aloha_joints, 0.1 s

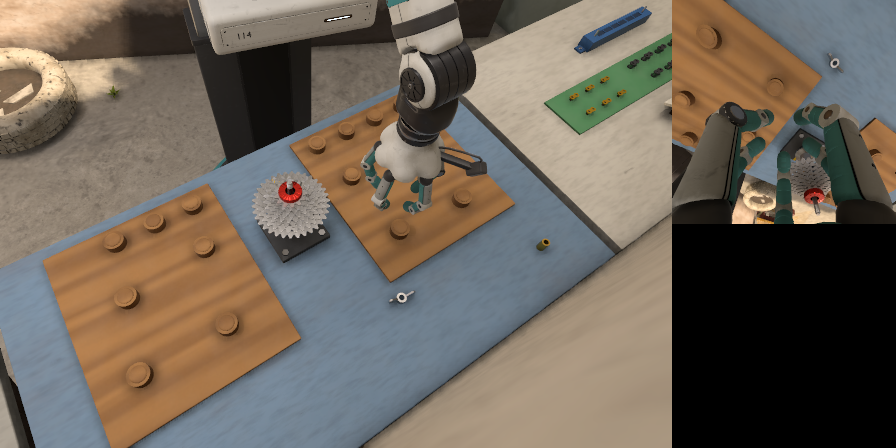R joints -14 23 114 -1 42 111, 523 118 168, 0 -1 -100, -11 -99 1, 50, tips 0 -33 147, 31 -10 147, 19 27 147, -19 26 146, -31 -10 147. Torso joints 746. Base. Camera 850 -138 770, -43 20 -88, 33 94 5
[-0.252, 0.410, 1.995, -0.009, 0.739, 1.939, 0.31, 0.000, -0.033, 0.147, 0.031, -0.010, 0.147, 0.019, 0.027, 0.147, -0.019, 0.026, 0.146, -0.031, -0.010, 0.147, 0.746, 0.000, 0.000, 0.000]

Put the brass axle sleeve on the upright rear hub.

[-0.333, 0.512, 1.878, 0.001, 0.752, 1.725, 0.32, 0.000, -0.034, 0.147, 0.031, -0.010, 0.146, 0.019, 0.027, 0.147, -0.020, 0.027, 0.147, -0.031, -0.010, 0.147, 0.746, 0.000, 0.000, 0.000]
